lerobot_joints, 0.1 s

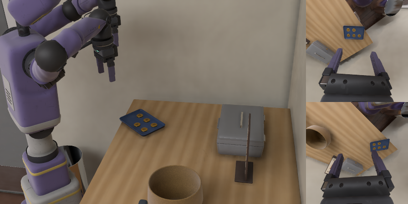R joints 30 123 1 129 132 -93 33, 197 -262 379, 0 0 -100, 0 100 0, 68. L joints 109 1 -68 76 -79 115 -100, 324 -51 394, 0 0 -100, 0 100 0, 68. Torso joints 419. Camera -287 -1362 950, 44 75 -50, 84 -54 -6
{"right_j1.pos": 30.1, "right_j2.pos": 123.2, "right_j3.pos": 1.3, "right_j4.pos": 129.5, "right_j5.pos": 132.5, "right_j6.pos": -92.9, "right_j7.pos": 32.9, "right_grip.pos": 100, "left_j1.pos": 109.3, "left_j2.pos": 1.1, "left_j3.pos": -68.1, "left_j4.pos": 75.9, "left_j5.pos": -78.7, "left_j6.pos": 114.8, "left_j7.pos": -99.6, "left_grip.pos": 100, "t1.pos": 418.8}

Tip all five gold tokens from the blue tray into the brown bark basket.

{"right_j1.pos": 31.5, "right_j2.pos": 122.0, "right_j3.pos": 1.3, "right_j4.pos": 129.9, "right_j5.pos": 132.0, "right_j6.pos": -93.9, "right_j7.pos": 33.7, "right_grip.pos": 100, "left_j1.pos": 109.7, "left_j2.pos": 1.3, "left_j3.pos": -67.8, "left_j4.pos": 76.7, "left_j5.pos": -78.6, "left_j6.pos": 115.0, "left_j7.pos": -99.0, "left_grip.pos": 100, "t1.pos": 396.0}
